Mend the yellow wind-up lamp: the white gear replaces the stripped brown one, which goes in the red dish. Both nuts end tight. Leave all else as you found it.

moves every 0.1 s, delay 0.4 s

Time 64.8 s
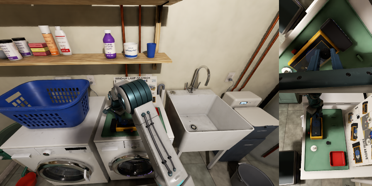C535 R463658384500600500408500539024e502551321

R501500500500438500500
R501500500500438500500
R501500500500438500500
R501500500500439500500
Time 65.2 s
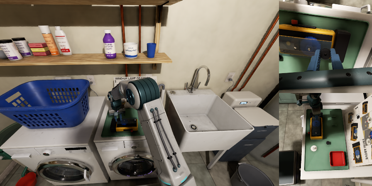C535 R463658385500600500407500463024e507551324

R501500500500439500500
R501500500500438500500
R502500500500438500500
R502500500500438500500
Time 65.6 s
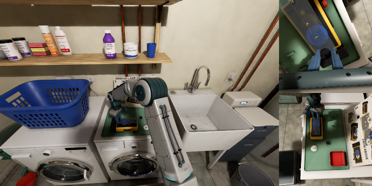C535 R463657385500600500471500404024e514553329

R502500500500438499500
R502501500500439499500
R501501500500439500500
R501501500499442500500
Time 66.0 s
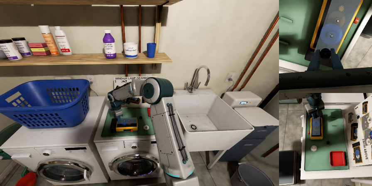C535 R463657384499600500566500425024e523556334

R501501500500463500500
R501501500500486499500
hold
hold
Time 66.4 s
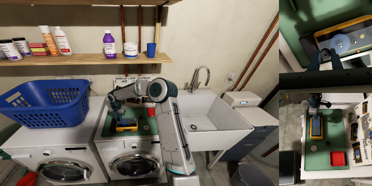C535 R463657385500600500600500493024e527559338

R501500500
R501498500
R501496500
R501495500
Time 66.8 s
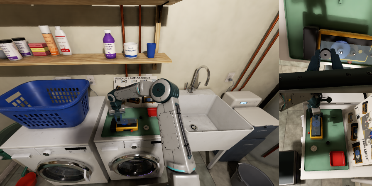C535 R463657385500600500597500526024e529561340

R501495500
R501496500
hold
hold
hold
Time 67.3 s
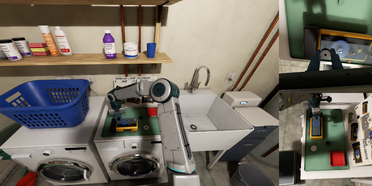C535 R463656384500600500597500526024e530560339

hold
hold
R500497500500506501500
R501494501500513501500
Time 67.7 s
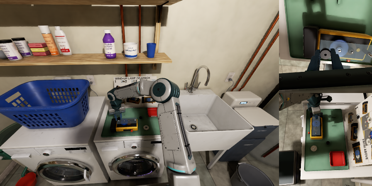C535 R464655384501600500597500526024e529560339

R506490507500520500500
R511490516500523500500
R520498528500525500500
R528509537500526500500
R531520541500526500500
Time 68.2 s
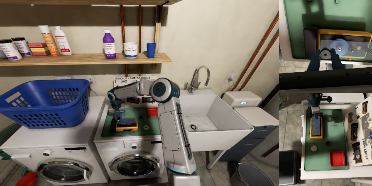C535 R464654385500600500599500517024e529559338

R530526539500525500500
R526534535501523500500
R522538529501521500500
R514537519501516500500
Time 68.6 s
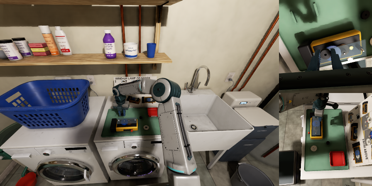C535 R473654397500600500597500477024e531563341

R507531510501511500500
R502521504
R501512501
R500505500500500500500
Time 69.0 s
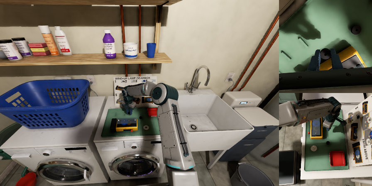C535 R483669411500600500585500447024e531573348

hold
hold
R500500499500500500540
R500499499500500500540
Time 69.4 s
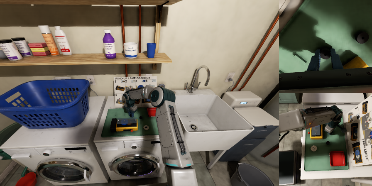C535 R484677413500600500581500441024e531576349

R500499500500500500540
R500499500500500500511
R500499500500501500500
R500498500500505500500
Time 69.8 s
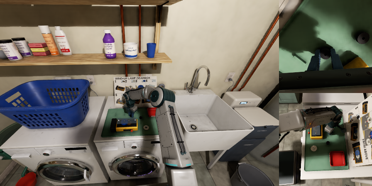C535 R484677413500600500581500441025e531576349

R500496500500510500500
R500493500500516500500
R500489500500519500500
R500480499500521500500e499489494
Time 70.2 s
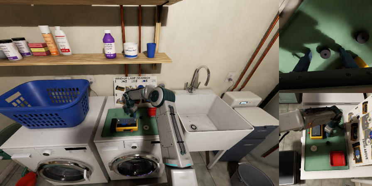C535 R484677412500600500580500441068e531576349

R500471497500521500500
R499460490500521500500
R496454481500521500500
R494458468499521500500
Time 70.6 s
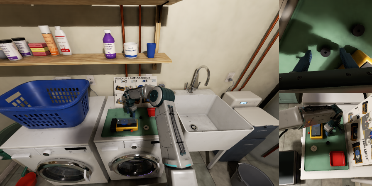C535 R484674413500600500567500425068e529574348

R492469458499521500500
R491484454500519500500
R491497455500517500500
R494507467499513500500
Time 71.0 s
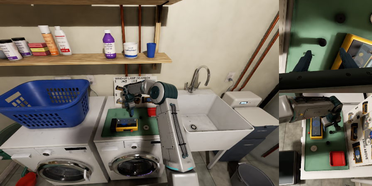C535 R484659408500600501541501409068e529563341

R497511481499509500500
R499508492499505500500
hold
R500500499
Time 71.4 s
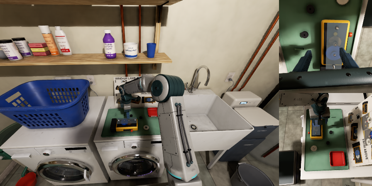C535 R480650391500600501514501401068e528549329

hold
R500502500
R500509499
R499516498500499500500
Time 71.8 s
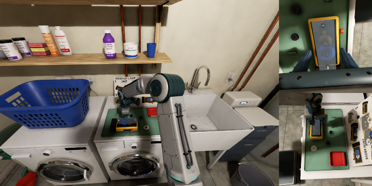C535 R479653385500600500505500400068e526548327

R499518499
R499514500
hold
R501502500
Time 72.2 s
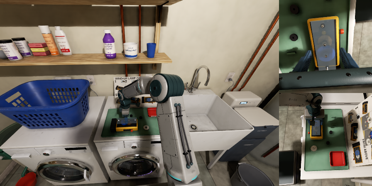C535 R479657385500600500505500400068e526549328

R501500500
hold
R500500500500500500460
R500500500500500500460
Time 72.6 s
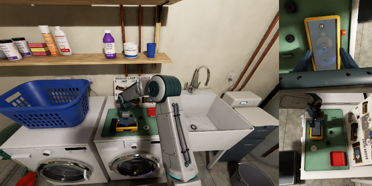C535 R479661385500600500506500400068e525551330

R500500499500500500460
R500500499500500500490
R500499499500500500490
R500496499500500500490
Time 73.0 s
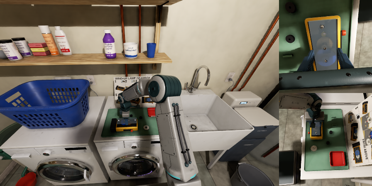C535 R479661385500600500506500400053e525551330

R500492499
R500487499
R499483500
R496484506
R491487516
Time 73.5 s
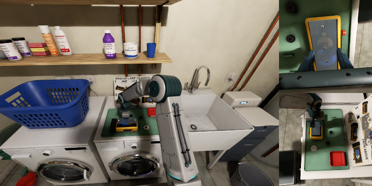C535 R479660385500600500505500400053e525550329

R484495527
R479500536
R477507541
R476512542
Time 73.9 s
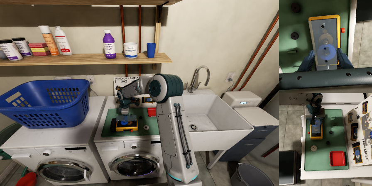C535 R478654387500600500505500400053e526549328

R476519540
R478524537
R482531531
R486536524
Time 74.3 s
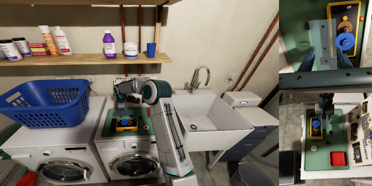C535 R468655404500600499505499400053e518563339

R491534515
R496527507
R499518502
R500511500
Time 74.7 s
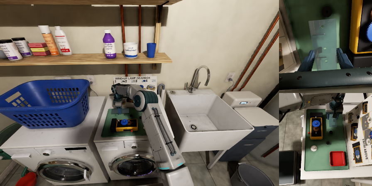C535 R461666416500600499505499400053e510578346

R500505500
R500501500
hold
hold
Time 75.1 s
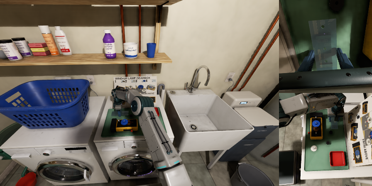C535 R459677419500600500505500400053e507589350

R500500500500500500515
hold
R500499500
hold
hold
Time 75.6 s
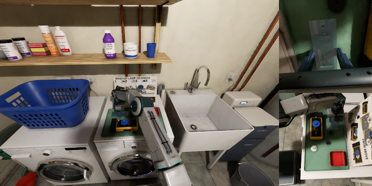C535 R459677419500600500505500400053e507590350

R500495500
R501488499
R502473495
R505462489
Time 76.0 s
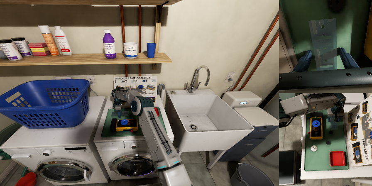C535 R459677419500600500505500400068e507590350

R510457477
R515461465
R520470456
R521479451
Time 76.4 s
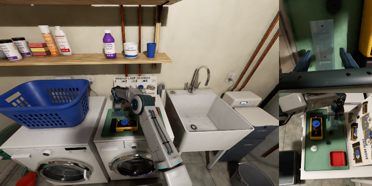C535 R460667417500600500505500400068e509582347

R522490451e523459472
R520497454
R515504466
R509507479
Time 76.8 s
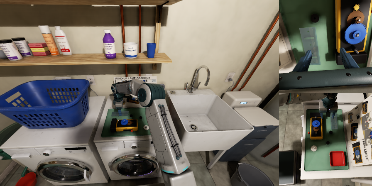C535 R467654400500600501505501400068e518559336

R504507491
hold
hold
hold
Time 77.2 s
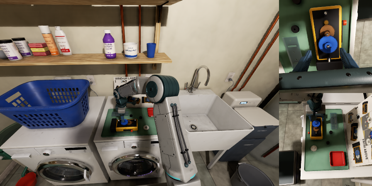C535 R473654386500600501505501400068e523550329

R500509499500500500468
R500517499
R500519499
R501514500
R501507500
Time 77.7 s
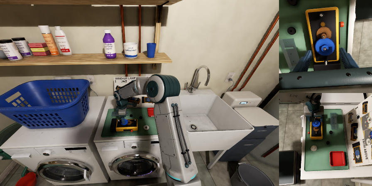C535 R474655384500600500505500400068e523549328

hold
hold
hold
R501500500500500500464
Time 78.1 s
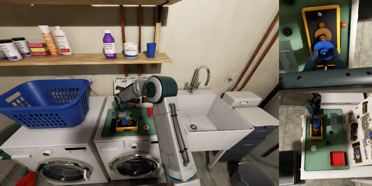C535 R474662384500600500505500400036e522552330

hold
hold
hold
R500498499
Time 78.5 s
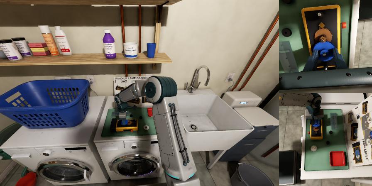C535 R474662384500600500505500400022e522552331

R500493499
R500486499
R500480499
R503479503
R508482511
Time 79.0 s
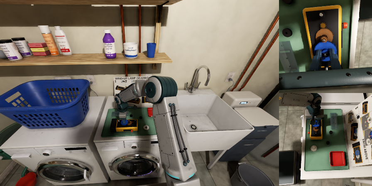C535 R474662384500600500505500400018e522552330

R515486523
R523491534
R528498541
R530505543
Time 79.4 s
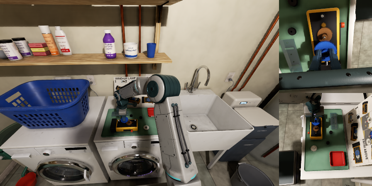C535 R475653386500600500505500400018e524549328

R529513541
R528522539
R523531533
R517539526
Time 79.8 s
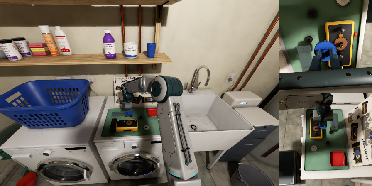C535 R484651399500600500505500400018e528553332

R511540516
R506535508
R502524503
R500515501
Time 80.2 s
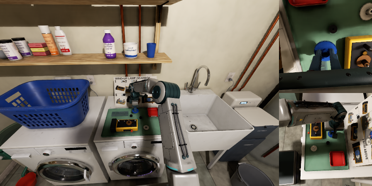C535 R495662414500600500505500400018e531564342

R500508500
hold
hold
R500501499500500500518
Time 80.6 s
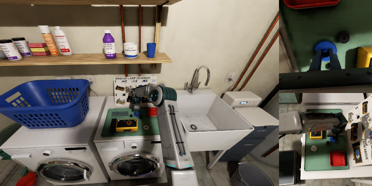C535 R497675418500600500505500400018e531574348

hold
hold
hold
R500498500
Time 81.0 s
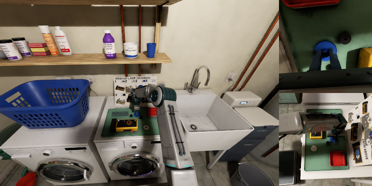C535 R497676418500600500505500400018e531574348

R500497500
R500495500
R500492500
R500487499
R499481497
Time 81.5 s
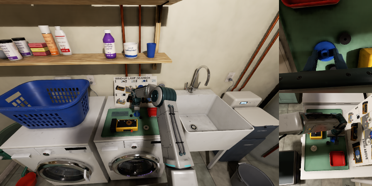C535 R497676418500600500505500400036e531574348

R496474491
R492468482
R488466473
R485470465
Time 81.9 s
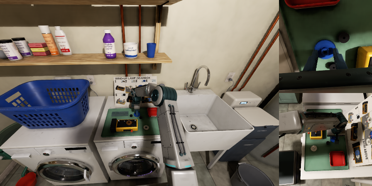C535 R497672418500600500505500400036e532571347

R482477460
R481483457
R482489458
R484496461
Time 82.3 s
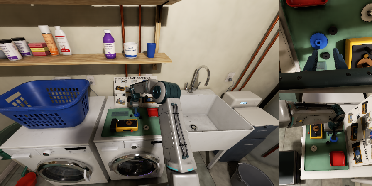C535 R493659409500600501505501400036e531559338

R487502470499500500500
R492507481
R496508491
hold
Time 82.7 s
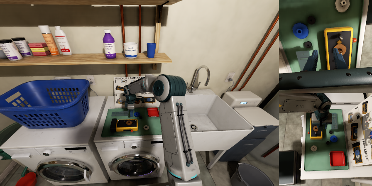C535 R487653394500600501505501400036e530550330

hold
hold
hold
R500511500500500500496
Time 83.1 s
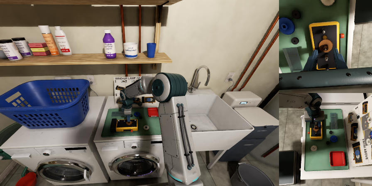C535 R483655385500600500505500400036e528547326

R500522499500501500500
R500524499
R500517500
R500509500
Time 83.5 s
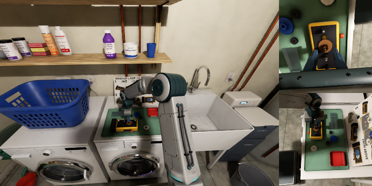C535 R482656385500600500505500400032e527548327

hold
hold
hold
R500500500500500500468
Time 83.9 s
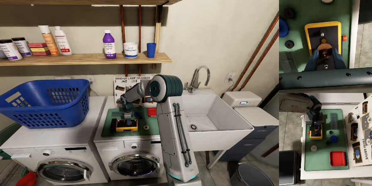C535 R482664384500600500505500400032e526551330

R500500500
hold
hold
R500497499
R500494499
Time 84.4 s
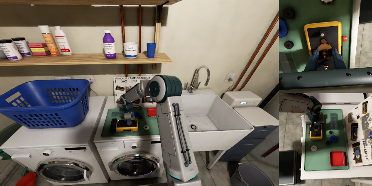C535 R482664384500600500505500400021e526551330

R500490499
R500485499
R500482500
R500481500
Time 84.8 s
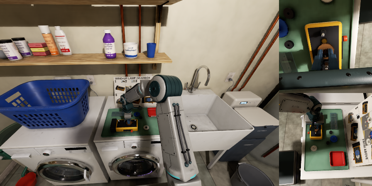C535 R482663384500600500505500400012e526551330

R504481503
R512480509
R524484517
R536492526
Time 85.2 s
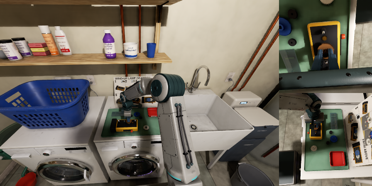C535 R482657384500600500505500400012e527548328

R544501533
R547508535e524515517
R547511535
R546513534
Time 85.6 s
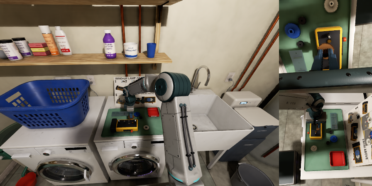C535 R491650391500600500505500400012e532547327

R546516533
R545518533
R543519532
R540520530
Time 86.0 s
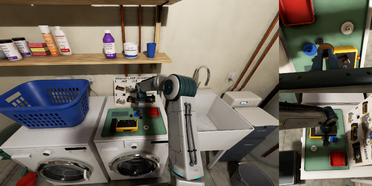C535 R508653404500600500505500400012e540552332

R532519524
R522516516
R512510508
R505504503
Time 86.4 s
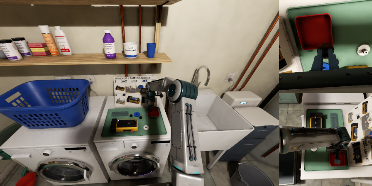C535 R529662419500600500505500400012e549565342

hold
hold
R499500500
hold
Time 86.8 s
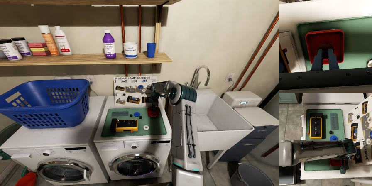C535 R535667423500600500505500400012e552570345

hold
R499500500
hold
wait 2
R500510500
